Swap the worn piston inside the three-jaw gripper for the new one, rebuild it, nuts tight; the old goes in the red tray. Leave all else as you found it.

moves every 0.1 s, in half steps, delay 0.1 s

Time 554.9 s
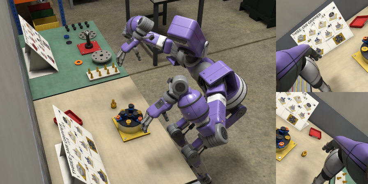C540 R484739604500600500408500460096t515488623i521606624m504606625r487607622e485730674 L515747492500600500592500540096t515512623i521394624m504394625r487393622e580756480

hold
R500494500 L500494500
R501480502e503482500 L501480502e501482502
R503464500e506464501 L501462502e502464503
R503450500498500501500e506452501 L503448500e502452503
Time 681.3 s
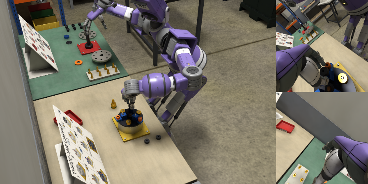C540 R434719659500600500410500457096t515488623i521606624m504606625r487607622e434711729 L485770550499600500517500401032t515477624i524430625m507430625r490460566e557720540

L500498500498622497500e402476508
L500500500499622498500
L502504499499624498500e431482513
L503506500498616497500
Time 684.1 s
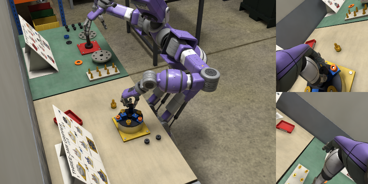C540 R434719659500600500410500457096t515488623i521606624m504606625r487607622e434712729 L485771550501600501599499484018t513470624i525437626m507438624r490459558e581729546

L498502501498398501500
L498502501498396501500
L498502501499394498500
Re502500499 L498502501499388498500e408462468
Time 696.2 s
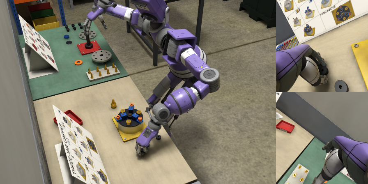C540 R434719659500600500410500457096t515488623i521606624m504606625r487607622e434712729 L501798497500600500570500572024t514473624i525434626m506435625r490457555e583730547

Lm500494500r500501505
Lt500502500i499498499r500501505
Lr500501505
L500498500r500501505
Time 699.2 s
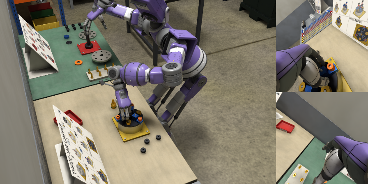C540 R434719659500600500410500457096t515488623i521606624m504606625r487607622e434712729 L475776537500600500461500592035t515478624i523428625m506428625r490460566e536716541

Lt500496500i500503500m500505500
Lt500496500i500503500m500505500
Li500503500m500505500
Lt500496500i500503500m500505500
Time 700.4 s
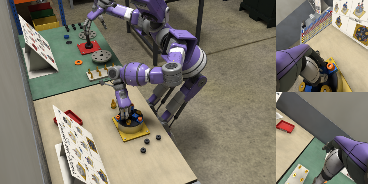C540 R434719659500600500410500457096t515488623i521606624m504606625r487607622e434712729 L475776537500600500461500592018t515468624i523435625m506436625r490460563e536716541

L499468498m500513495
L499458498r500500497
L498456501
L498456501r500499497
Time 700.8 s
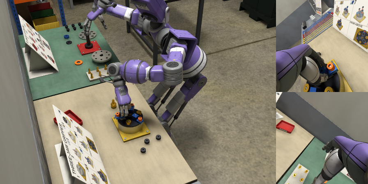C540 R434719659500600500410500457096t515488623i521606624m504606625r487607622e434712729 L475770537500600500461500592018t515469624i523436625m507436625r490460560e537714541

L494456505500504500500
L472462519500514500500e479476509
L444470539500528500500r500499498e460474514
L416486555500542500500e441480519
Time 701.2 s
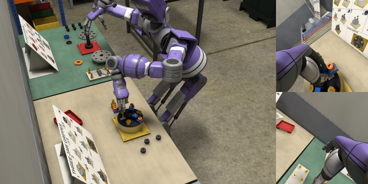C540 R434719659500600500410500457096t515488623i521606624m504606625r487607622e434712729 L471762540500600500468500595018t515469624i523436625m507436625r490459558e535711542

L401506565500554500500e435488521
L410542560500562500500t502476491i499510497r500499499
L428580551500566500500
L456606535501562502500
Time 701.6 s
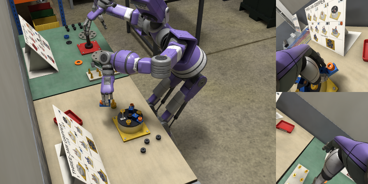C540 R434719659500600500410500457096t515488623i521606624m504606625r487607622e434712728 L452766552501600500506500600018t515468624i523436625m507436625r490458556e523708546

L476618521501556502500e504548489
L490608510500540503500e507540489
L498586504500524503500
L501558502501510502500
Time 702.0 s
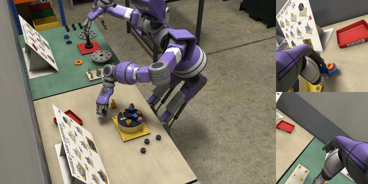C540 R434719659500600500410500457096t515488623i521606624m504606625r487607622e434712728 L447788556500600500540500592018t515468624i523436625m507436625r490457555e521717545

L502534499
L502514499
hold
hold
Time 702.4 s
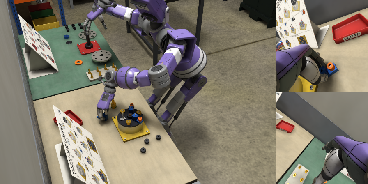C540 R434719659500600500410500457096t515488623i521606624m504606625r487607622e434712729 L447794556500600500542500591018t515468624i523436625m507436625r490457555e521721544

L500500500
Lt501482494i499507498m499510496
Lt500494499i500503500m499504499
Lt500501500i500499500m500499500
Lt500501500i500499500m500499500
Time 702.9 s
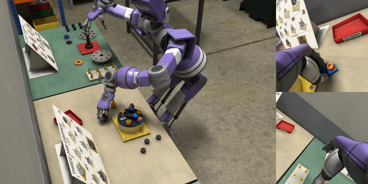C540 R434719659500600500410500457096t515488623i521606624m504606625r487607622e434712729 L447794556500600500542500591021t515470624i523435625m507435626r490457555e521721544

L500502500t500501500i500498500m501498500
Lt500502500i500498500m500498500
Lt500506500i500494500m500494500r500501502
Lt500508500r500501505
Lt500506500i500497500r500501505
Li500499500m499498500r500501506
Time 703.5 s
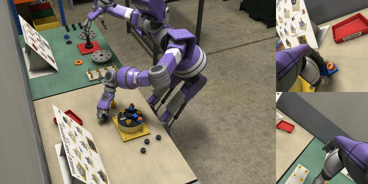C540 R434719659500600500410500457096t515488623i521606624m504606625r487607622e434712729 L447794556500600500542500591034t515477624i523429625m507429626r490458559e521721544

Lr500501505
L500498500r500501505
L500494500
L500484500
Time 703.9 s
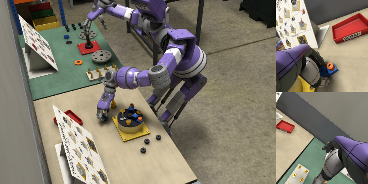C540 R434719659500600500410500457096t515488623i521606624m504606625r487607622e434712729 L447794556500600500542500591036t515479624i524428625m506428626r490460565e521721544

L502470499
L502448499500502500500
L505428496500506500500e522466498
L520406490500508500500e541458494
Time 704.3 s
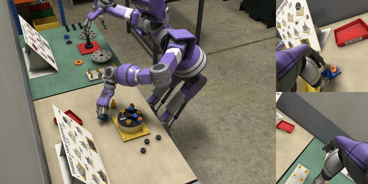C540 R434719659500600500410500457096t515488623i521606624m504606625r487607622e434712729 L448786556500600500543500590036t515479624i524428625m506428626r490460566e523719544

L538392480500510500500e567460488
L567408468500512500500e594480484
L592434458499514498500e623504482
L609466448500514497500e643528487
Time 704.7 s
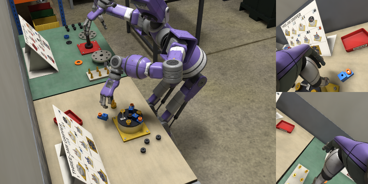C540 R434719659500600500410500457096t515488623i521606624m504606625r487607622e434712729 L458767551499600500550501587036t515479624i524428625m506428626r490460566e536712542

L615488443502514499500e650548500
L618502443502512499500
L613508447500512500500
L589524458
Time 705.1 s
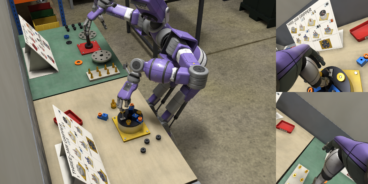C540 R434719659500600500410500457096t515488623i521606624m504606625r487607622e434712729 L481764540499600500558500582036t515479624i524428625m506428626r490460566e566721541

L561542470499506498500
L529546485
L508538497
L498530501
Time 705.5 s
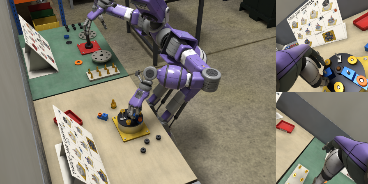C540 R434719659500600500410500457096t515488623i521606624m504606625r487607622e434712729 L492772534500600500561501579036t515479624i523428625m506428626r490460566e583730547

L500526500
L500514500
L500506500
hold
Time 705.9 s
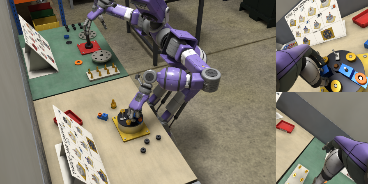C540 R434719659500600500410500457096t515488623i521606624m504606625r487607622e434712729 L492776535500600500561500579036t515479624i523428625m506428626r490460566e583730547

hold
Lt500497500i500503500m500503500
Lt500495500i500505500m500506500
Lt500495500i500505500
Lt500496500i500505500m500506500
Lt500496500i500505500m500506500
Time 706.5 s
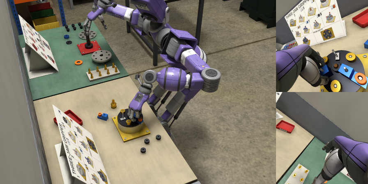C540 R434719659500600500410500457096t515488623i521606624m504606625r487607622e434712729 L492776535500600500561500579027t515475624i523432625m506433626r490460566e583730547

Lt500496500i500505500m500506500
Lt500496500i500505500m500506499
Lt500496499i500502499m500503498
Lt501486496i499506498m500507497r500500498
